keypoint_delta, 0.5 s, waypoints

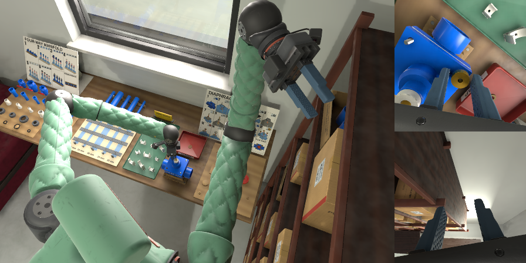R 215 391 314, 41 13 -90, 19 -98 -5, 40. L -123 1367 738, 0 100 0, -6 0 100, 31. Base. Camera 1482, 1 84 55, 100 -1 0

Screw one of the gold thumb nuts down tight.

R501500500 L500501500455499468545499534 B500500500
